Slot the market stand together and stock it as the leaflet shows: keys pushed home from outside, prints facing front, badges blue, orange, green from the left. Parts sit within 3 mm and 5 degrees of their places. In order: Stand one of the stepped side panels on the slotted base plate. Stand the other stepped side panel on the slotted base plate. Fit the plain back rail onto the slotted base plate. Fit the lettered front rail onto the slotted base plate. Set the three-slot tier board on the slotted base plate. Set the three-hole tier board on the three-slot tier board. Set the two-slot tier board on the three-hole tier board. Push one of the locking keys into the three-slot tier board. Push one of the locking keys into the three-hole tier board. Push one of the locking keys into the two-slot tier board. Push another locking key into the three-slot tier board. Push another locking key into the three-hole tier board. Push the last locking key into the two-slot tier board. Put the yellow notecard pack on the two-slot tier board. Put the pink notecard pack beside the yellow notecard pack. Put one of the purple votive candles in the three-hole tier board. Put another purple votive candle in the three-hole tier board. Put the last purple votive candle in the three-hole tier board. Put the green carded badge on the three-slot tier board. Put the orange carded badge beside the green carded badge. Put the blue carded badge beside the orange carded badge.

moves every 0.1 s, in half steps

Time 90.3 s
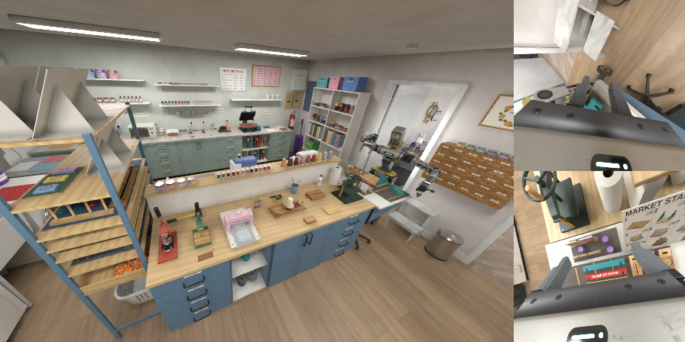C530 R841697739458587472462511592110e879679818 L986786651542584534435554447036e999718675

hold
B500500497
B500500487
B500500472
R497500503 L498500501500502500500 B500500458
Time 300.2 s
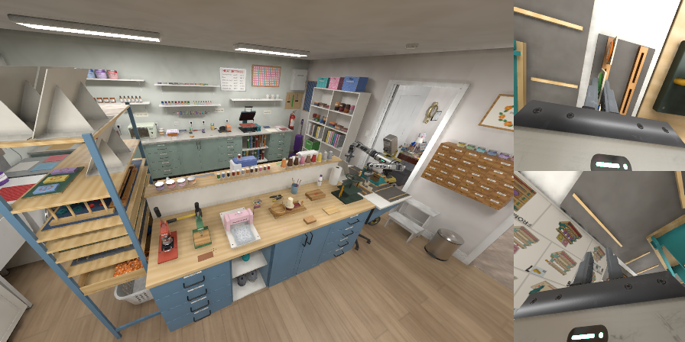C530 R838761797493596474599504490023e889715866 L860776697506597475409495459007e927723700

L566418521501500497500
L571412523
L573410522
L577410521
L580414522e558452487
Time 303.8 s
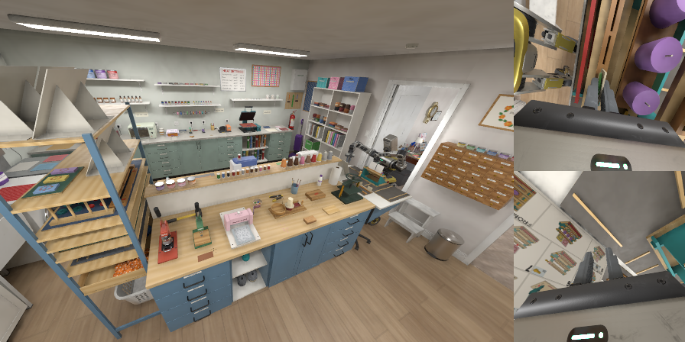C530 R838761797493596474599504490023e889715866 L923774769511597478409501459007e940688720

hold
L501506502499500498500
L501510502501500497500
L500508500501500497500
L500504500502500499513
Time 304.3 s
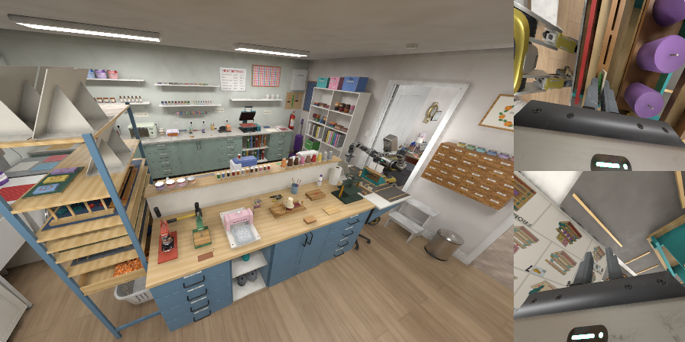C530 R838761797493596475599504490023e889715866 L923775769512597478409502459007e939689720

hold
hold
hold
L500496500
L498474505
L495450509
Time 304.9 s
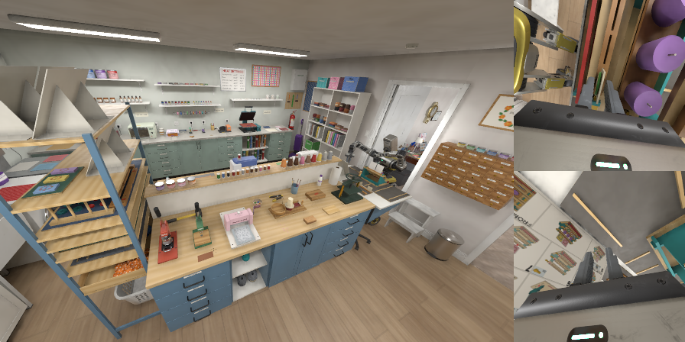C530 R838761797493596475599504490023e889715866 L923773769512597479409502459020e940689720

L503440488
L517444455503500501504
L530460423503500503500e569500419
L539474406503500503500e583514406
L544478397503500503500e591532399
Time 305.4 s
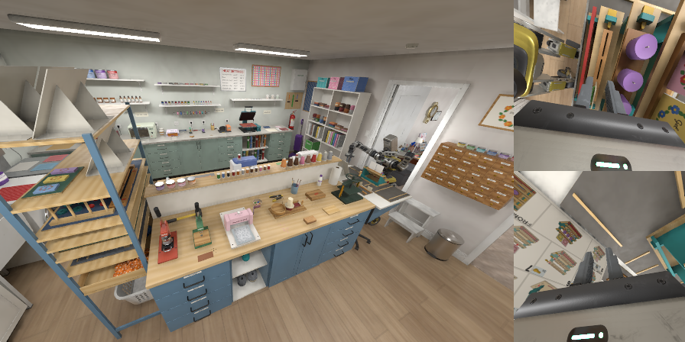C530 R838761797493596474599504490023e889715866 L928760755510598481409501459024e955689704

L543480395503500503500e588560393
L543480394503500503500e584582397
L536480394503500503500
L514482393503500503500
L488486394503500503500
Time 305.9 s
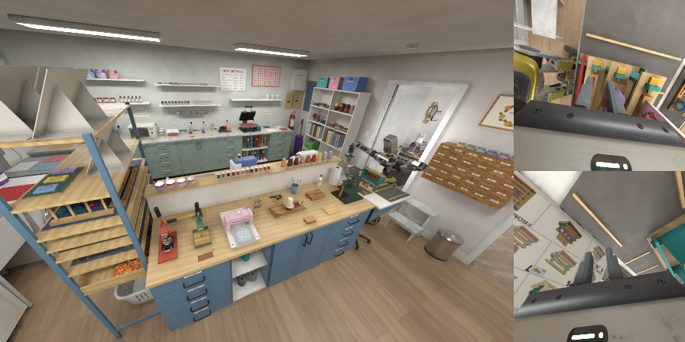C530 R839761797493596474599505490023e889715866 L938755727506599486409500459024e979710678

L451494408503500503500
L417502427502500504500e487514495
L398506442502500504500e464488507
L391506452502500504500e451480513
L390510455502500504500e443482514
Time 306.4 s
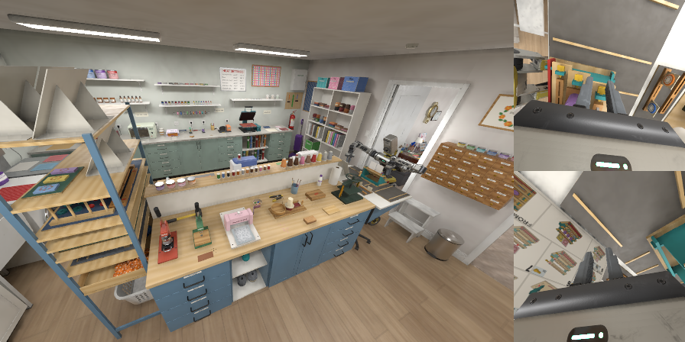C530 R838761797493596475599505490023e889715866 L917755708504600491409499459024e975715676

L390514455502500505500e439486516
L389518453504500505500e436492518
L391524452504500505500e433498521
L393534451502500505500e431504522
L397540450502500505500e432510524
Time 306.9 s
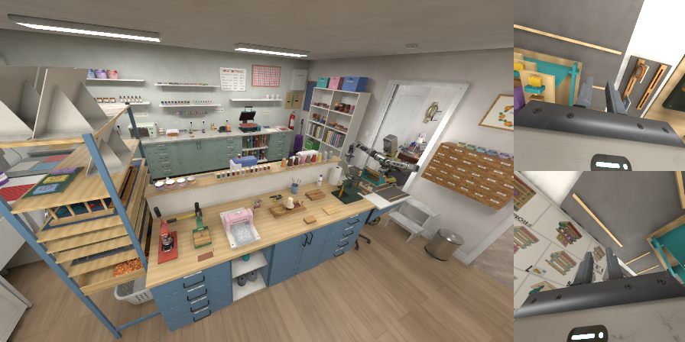C530 R838761797493596475599504490023e889715866 L888761695501600495409499459024e958714681

L401544450502500505500
L403546449502500505500
L407548454502500505500
L419550461502500505500
L450550476
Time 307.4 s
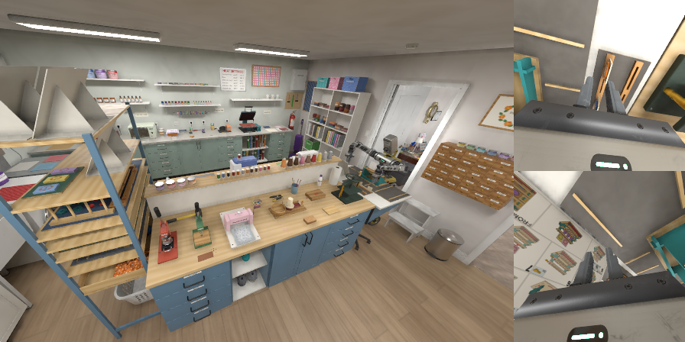C530 R838761797493596475599505490023e889715866 L864773682497600499409497459024e937721690

L478544490
L492526497
L496510502
hold
hold
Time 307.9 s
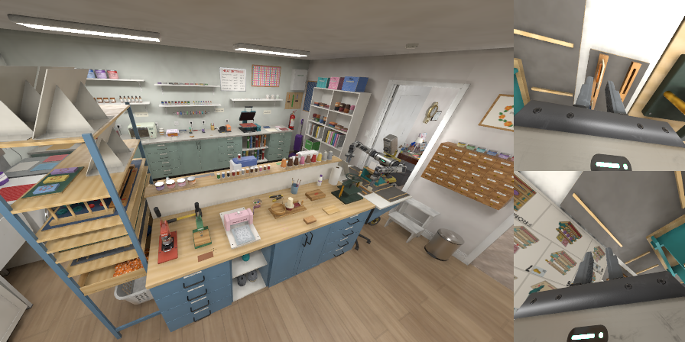C530 R838761797493596474599504490023e889715866 L861779681497600499409496459024e935725691

L499516498
L499532498499502503500
L499542498
L499540498
L499536498
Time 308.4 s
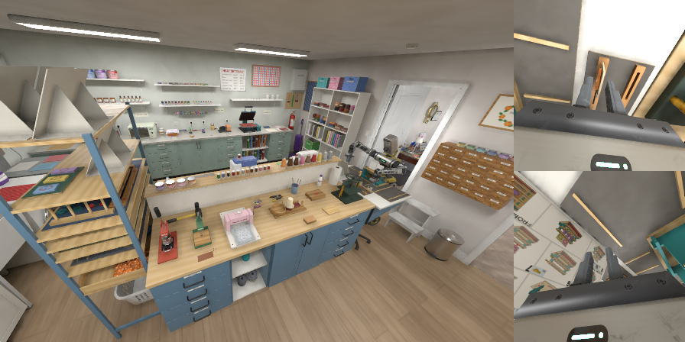C530 R838761797493596474599504490023e889715866 L861787681495600498409495459024e935728689

L499530498
L498518501
L498508501
hold
hold
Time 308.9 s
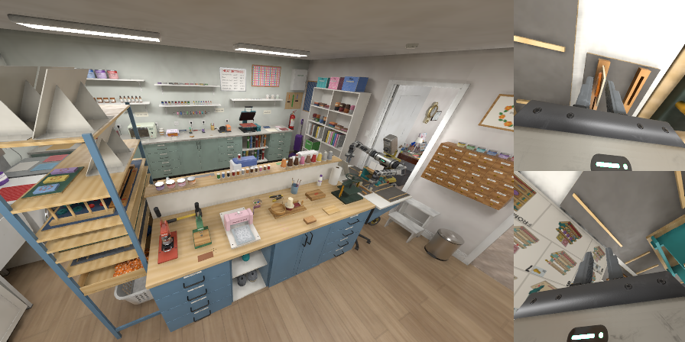C530 R838761797493596474599504490023e889715866 L861791680495600498409495459024e935730689

L500500500500500500476
hold
hold
hold
L500498500
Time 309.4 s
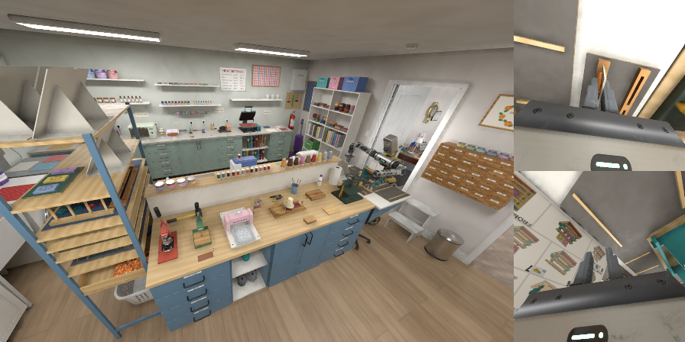C530 R838761797493596474599504490023e889715866 L861791680495600498409495459007e935730689

L500482500
L500466500
L500464500
L500472500
L500484500
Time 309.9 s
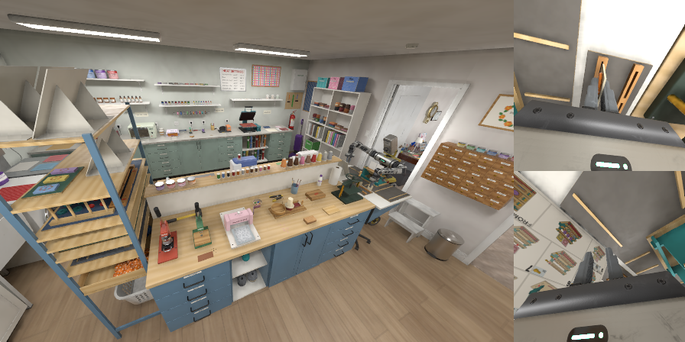C530 R838761797493596474599504490023e889715866 L861784680495600498409495459007e935727689

hold
hold
hold
L510490528500506500500e509482496
L521480558499512498500
L533468584499518498500
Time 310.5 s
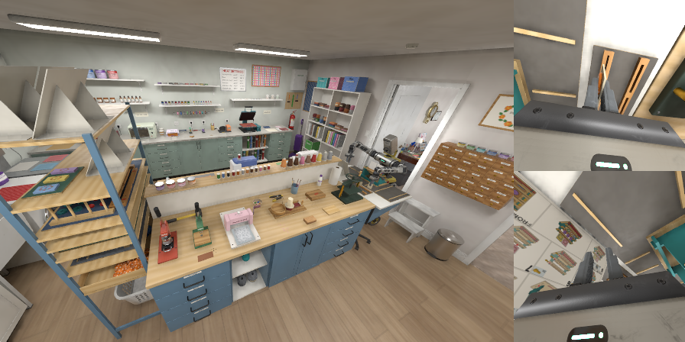C530 R838761797493596475599504490023e889715866 L863781687496600498407495464007e938724689

L537464599501522497500
L538462601501522497500
L536464596501520497500
L530472577501516497500
L521482552501512497500
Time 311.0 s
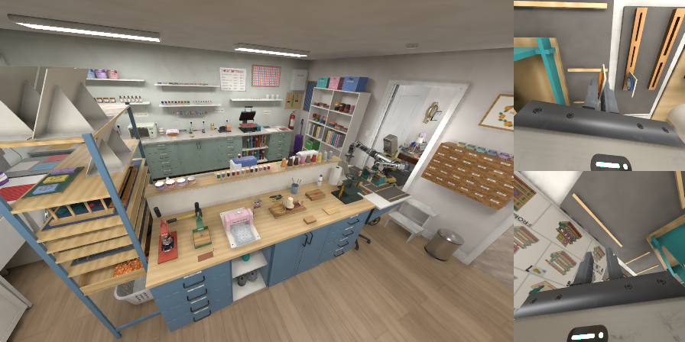C530 R838761797493596474599504490023e889715866 L873772711497600498402496482007e943716688

L510490526
L502496510502502499500
hold
hold
hold
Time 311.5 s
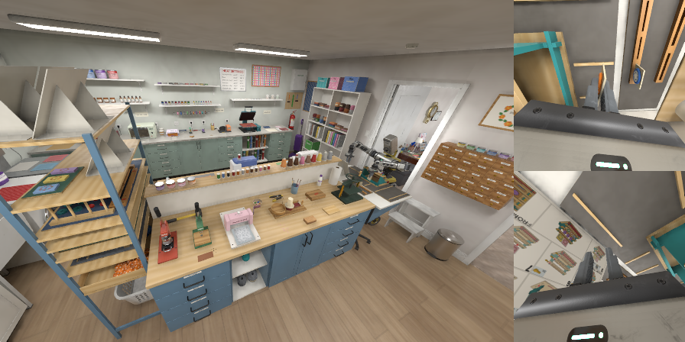C530 R838761797493596475599504490023e889715866 L874771715497600499401497484007e942716689

B500500507
B500500521
L501502497 B500500536
R501500497 B500500548
R501500497 L503500497e503494501 B500500558
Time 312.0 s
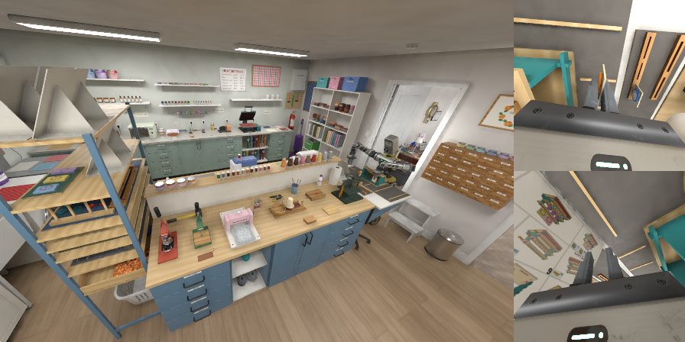C530 R840761780496596474600504502023e883715857 L885771702498600499404497473007e954716685

R501500497 B500500566
R501500497 B500500571
B500500572
B500500571
B500500566
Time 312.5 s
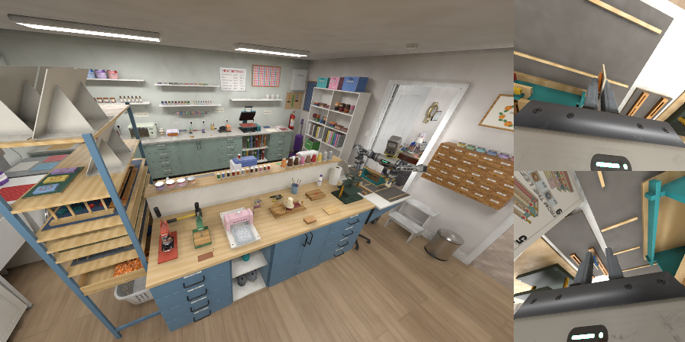C530 R851761743503596474596504529023e872715828 L915771680498600498415497448007e985715682

B500500558
B500500547
B500500535
R499500503 L498500501 B500500521
hold
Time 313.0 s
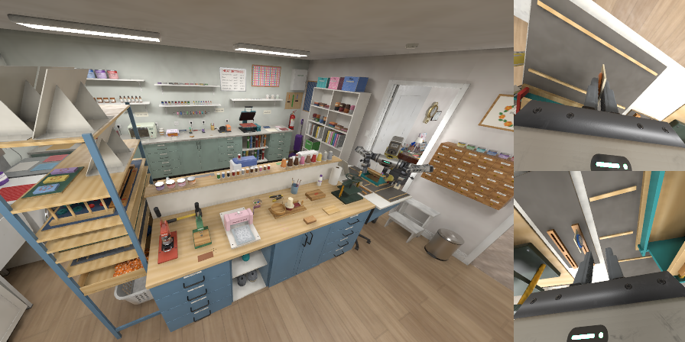C530 R860761726507597475591504542023e869715810 L932771672498600498423497437007e999715684

R497500503 L496500502
hold
hold
hold
L511492524500502500500
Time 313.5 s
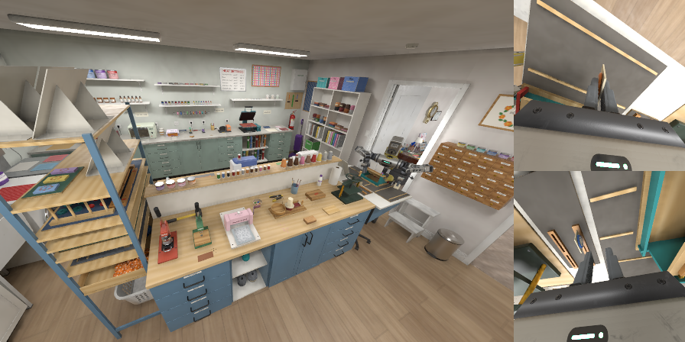C530 R859761726507596475591504541023e869715811 L932771673498600498422497437007e999715684

L520484550500504500500
L530476572500508500500
L534474588502508499500
L530476598501508497500
L525478605501510497500e511472515
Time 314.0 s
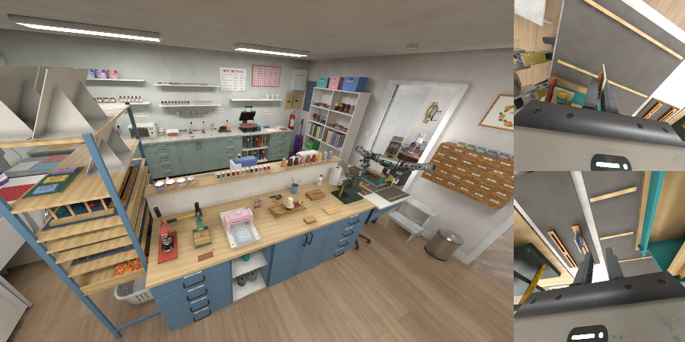C530 R860761726507596475591504541023e869715811 L939765693498600498419497442007e999711686

L517482608504510498500e499468518
L511484609504510498500
L500490609502510499500
L492494611502510499500
L483500610502510499500
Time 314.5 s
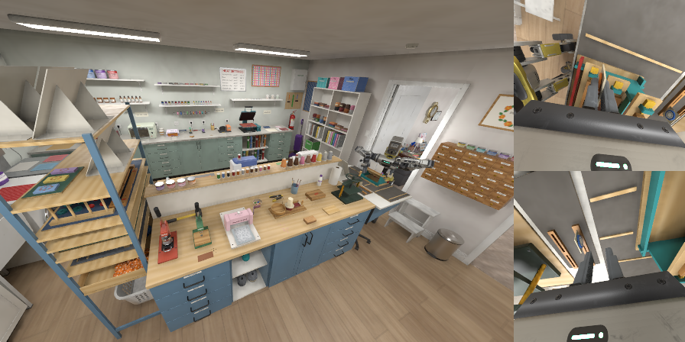C530 R860761726507596475591504541023e869715811 L941762725499600499413499451007e999703691

L476504609502510499500e430466535
L466510605502510499500e419468545
L459514599502508499500e414476549
L458520588502508499500e418488547
L463526573502506499500e430496540
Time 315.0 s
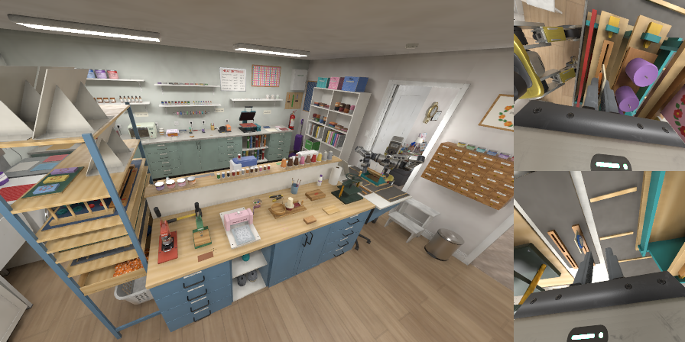C530 R859761726507596475591504541023e869715811 L931766751501600499409500458007e985696703

L476532544503504501500
L489534516
L499522503
hold
hold
hold
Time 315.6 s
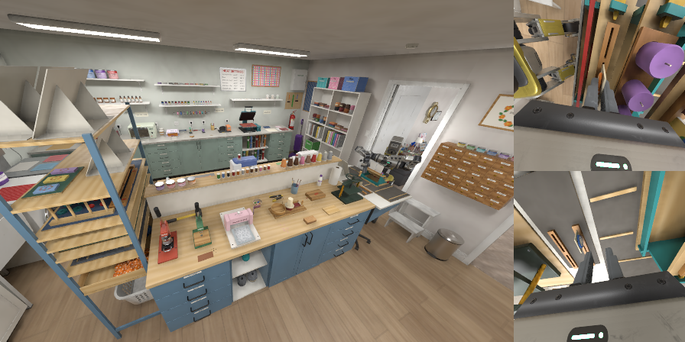C530 R860761726507596474591504541023e869715811 L929771755500600500409500459007e978697706

L499502498
L499506498
L499508498
L500510500
L500510500
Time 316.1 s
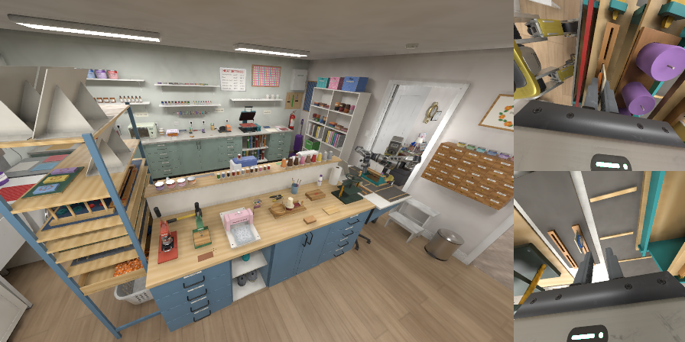C530 R860761726507596475591504541023e869715811 L929773755500600500409500459007e978698705

L500510500
hold
hold
L500500500
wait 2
L500504500501500497500
L501508502503500497500
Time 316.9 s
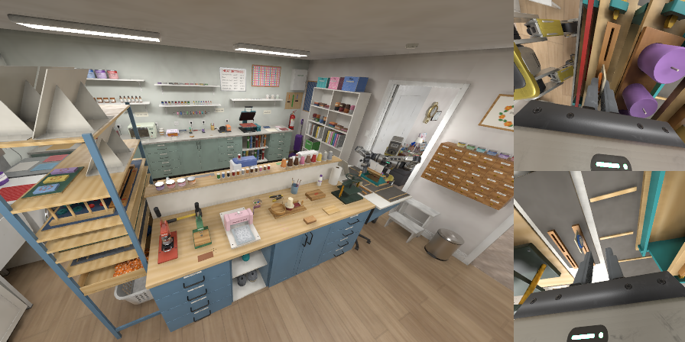C530 R860761726507596474591504541023e869715811 L929774755501600500409501459007e977698705

L501508502
L502506499502500499513
hold
hold
hold
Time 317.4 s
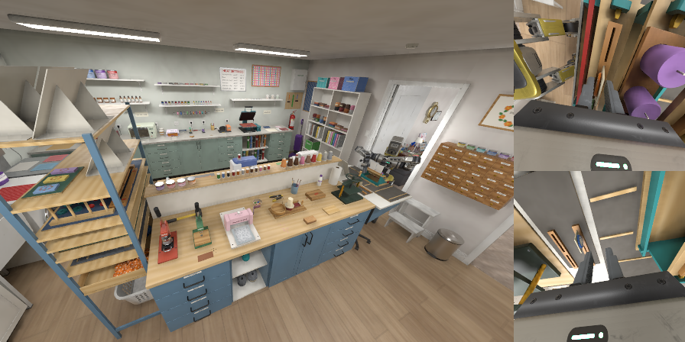C530 R860761726507596475591504541023e869715811 L929776755502600502409502459020e977699705

R497498497 L500494500
R478488481 L498472501
R462484464 L499448498
R455504457 L510428487
R454534455 L522418475e550476495
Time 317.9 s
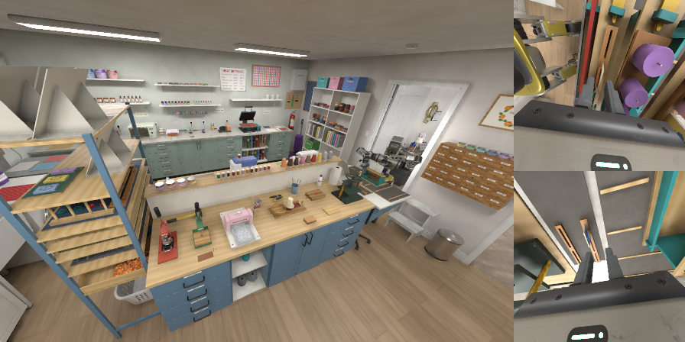C530 R853760720507596475591504541023e872717801 L930765754502600502409502459020e981697704

R462568464500500500500 L537418460
R475590474 L553424446
R487580482 L567446433
R496556486 L574468426
R501528493 L577492422e597530462
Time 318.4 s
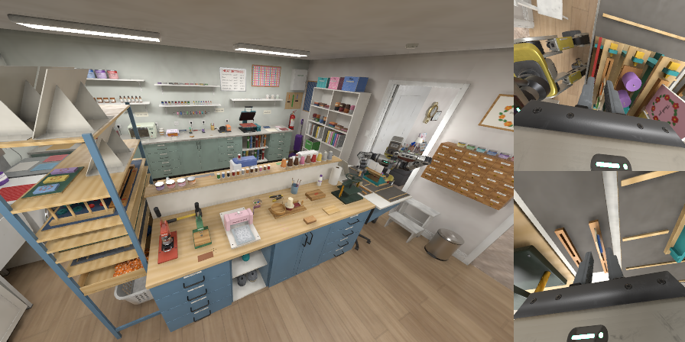C530 R847778713507597475591504541023e873729792 L945748738501600502409502459020e999697696

L576510420e597540466
L573518424e592550470
L568518431e582552479
L553516446e564542487
L536512462497500499500
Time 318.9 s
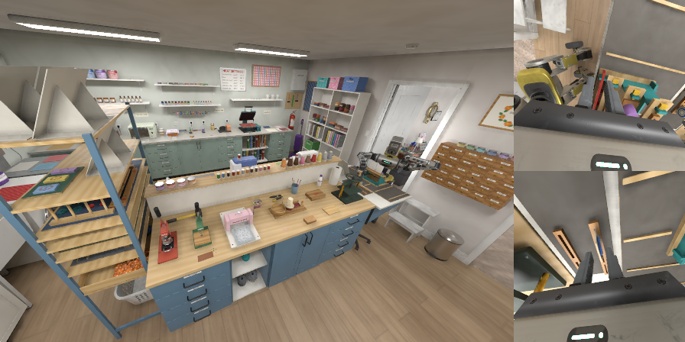C530 R847780713507596475591504541023e873729792 L962751721501600502409502459020e999709689

L518506481
L506502493
hold
hold
R502514495
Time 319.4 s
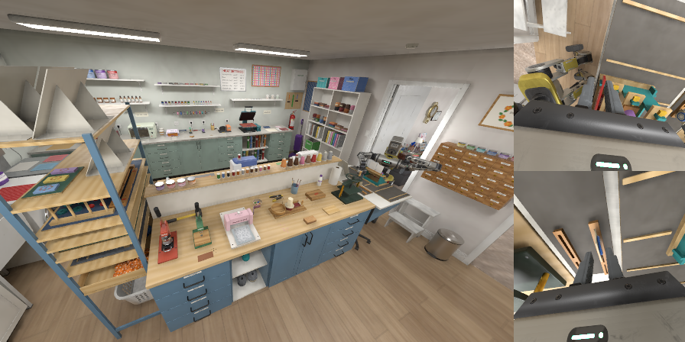C530 R847780713507596475591504541023e873729792 L966752717502600501409502459020e999711689

R502530490502500499500
R504538489
R502536490
R503532492
R502528495
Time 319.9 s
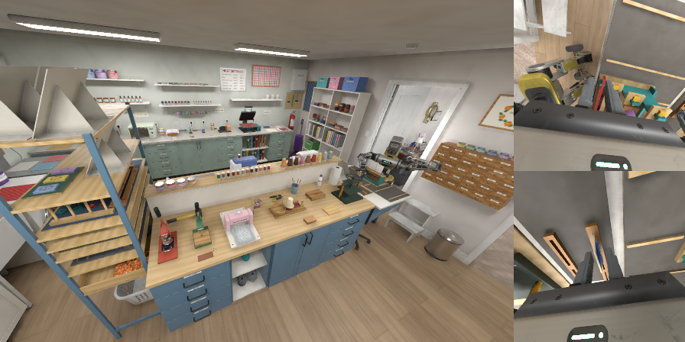C530 R848789710508597476591503541023e874734789 L966752717502600501409502459020e999711689

R500518496
hold
hold
R500500500500500500476
hold
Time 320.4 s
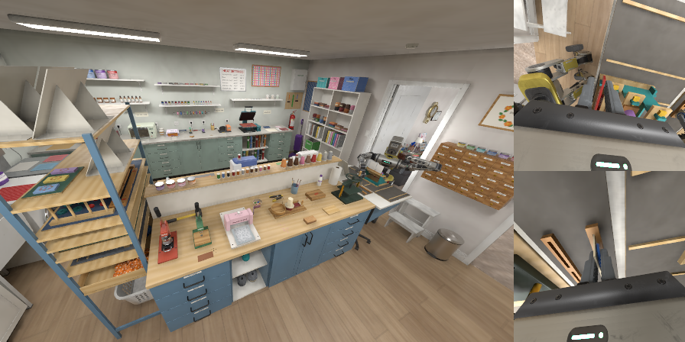C530 R848791710507597475591503541007e874735789 L966752717502600501409502459020e999711688

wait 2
R500498500
R500484500
R500466500
R500464500
R500472500
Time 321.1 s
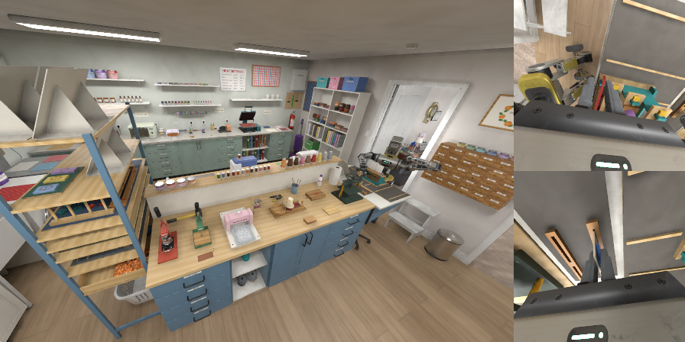C530 R848785710508597475591503541007e875733788 L966752717502600501409502459020e999711688

R500484500
hold
hold
R512474503
R526444508
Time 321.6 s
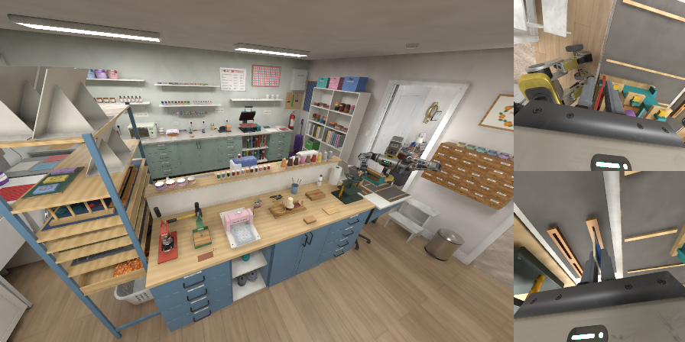C530 R849782710508597476591503541007e875731789 L965752717502600501409502459020e999711688

R537416514
R542404516
R545396517e510438522
R549394516501500497500e519440518
R549394516e524444514
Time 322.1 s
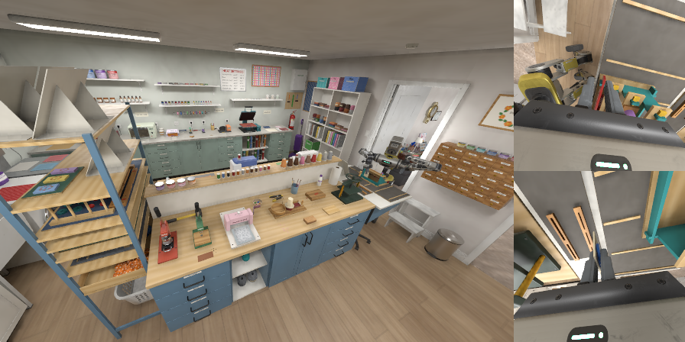C530 R860755714508597475591503541007e876715796 L966752717502600501409502459020e999711688

R549396518
R555398520
R562404521501500497500
R575416526
R588432531
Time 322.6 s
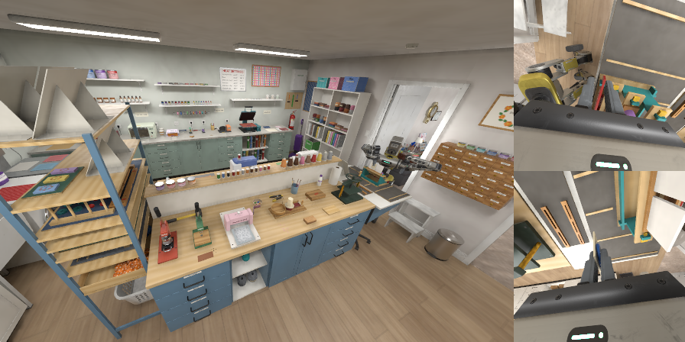C530 R877729720509597476591502541007e882702800 L966752717502600501409502459020e999711689

R597450536
R604464537
R608474537e517464534
R608476537501500497500e522466530
R608478537e526468524
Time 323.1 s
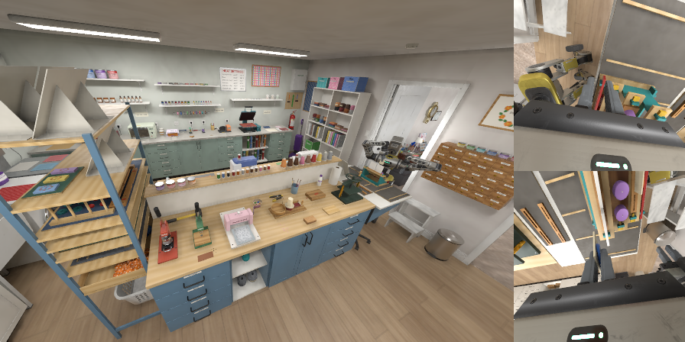C530 R905719730509597476591502541007e887692809 L966752717502600501409502459020e999711689

R610480536
R610494536501500497500
R603514535
R577554530
R547590518
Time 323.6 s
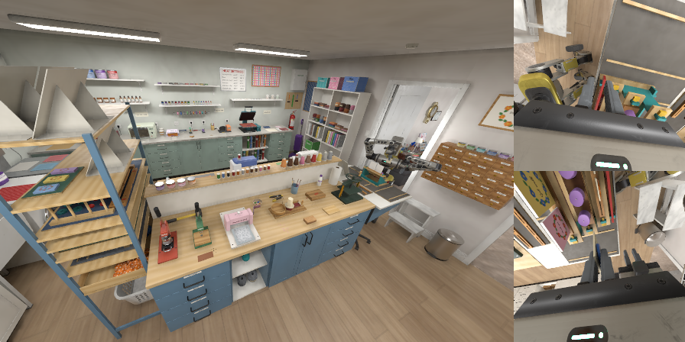C530 R932721739509597476591501541007e892686813 L966752717502600501409502459020e999711689

R523610507501500497500e478514501
R507616501e479518496
R500616500e477522488
R500614500499500498500e479524483
R500608500e486520478
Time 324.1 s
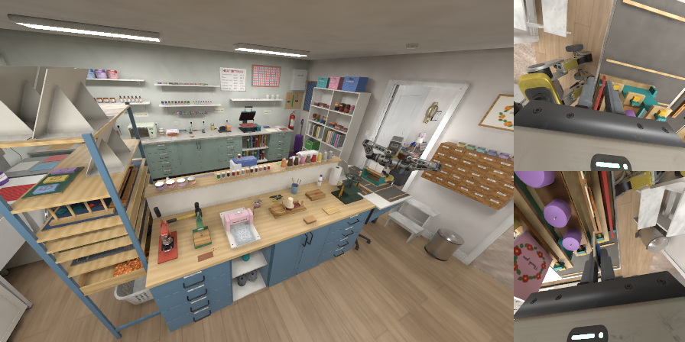C530 R935753740511597476591500541007e887691811 L966752717502600501409502459020e999711689

R501598502e492518477
R501574502
R500550500
R500524500
hold
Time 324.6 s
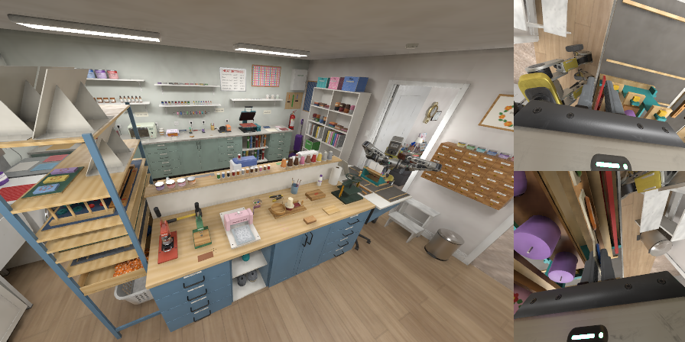C530 R935770740511597476591499541007e885695806 L966752717502600501409502459020e999711689

hold
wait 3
R497500499
hold
hold
hold
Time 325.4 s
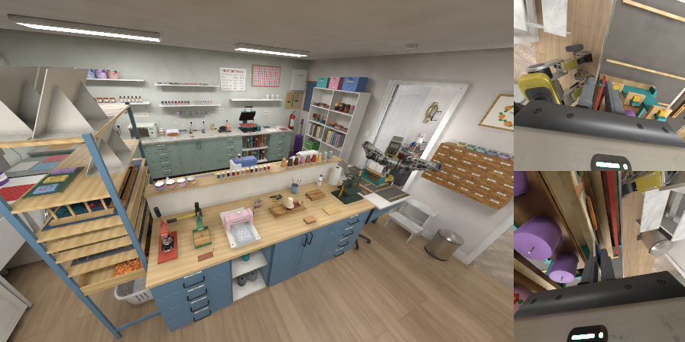C530 R935770740511597476591500541007e885695806 L966752717502600501409502459020e999711689

R503504501
R503508503
R501510502
R500510500
R500512500
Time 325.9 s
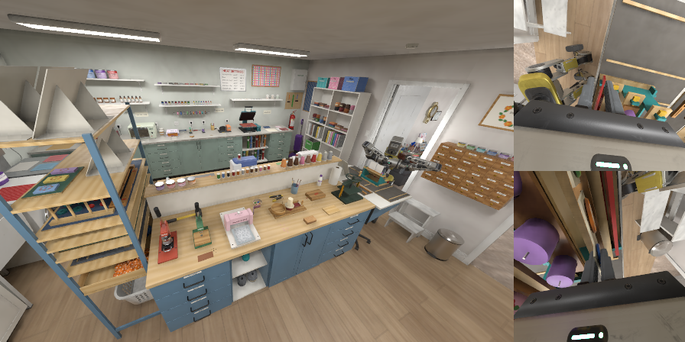C530 R936773741511596476591500541007e885695805 L966752717502600501409502459020e999711689

R501510502
R501506502
R500502500
hold
hold
R502506499501498497500
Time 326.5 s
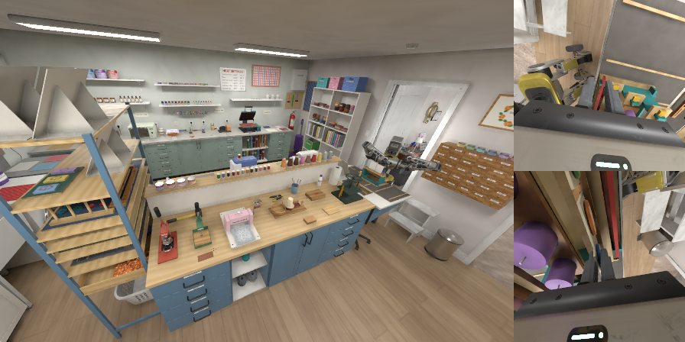C530 R936774741511597476591500541007e885695805 L966752717502600501409502459020e999711689

R503510501502498495500
R501510502
R503506501502500499513
R503502501
hold
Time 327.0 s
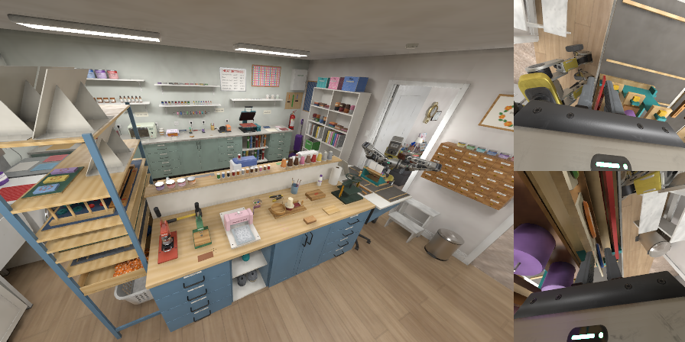C530 R936776741513597477591498541020e885697804 L966752717502600501409502459020e999711689

hold
R498494501 L502498504
R496472506 L515486515
R492446512 L531472530500500500540
R484430514500490504500 L543462542500500500540
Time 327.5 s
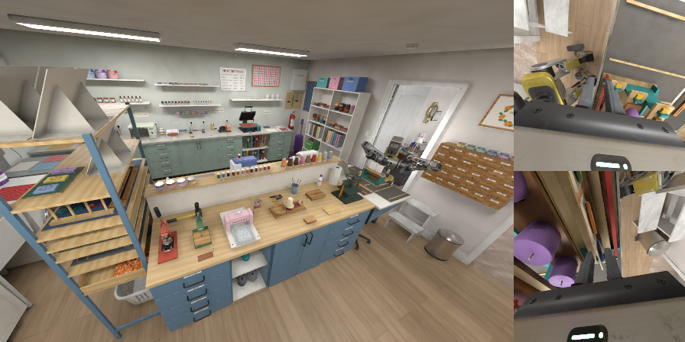C530 R935770742513597477591497541020e884696808 L969749720502600501409502459029e999710689

R478432510501482508500 L546460545500500500540
R484458503502486505500e490506511 L530474528502500499540
R494486501e485518496 L513492510501500497540
R497498499501498502540e482526488 L503498501501500497512
R482474499503482507540 L508492508
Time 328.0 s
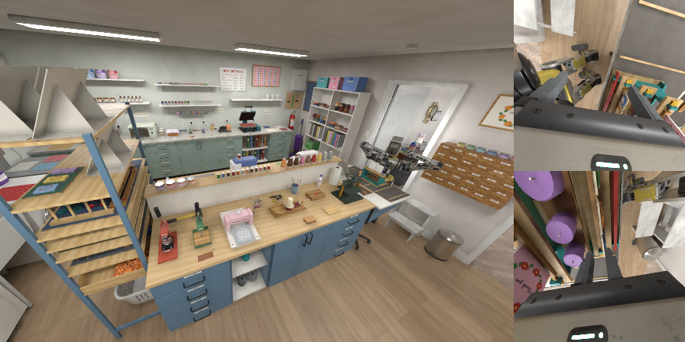C530 R932760743511597480587501550035e880698810 L976743727502600501409503459110e999709692

R462440497505460517540 L517484519e511490510
R453418499506446524540 L515486515e511490510
R459412505509442525536 L507494506
R471412513508442523500e523472503 L500500500500500500500
R488414523508444523500e529466507
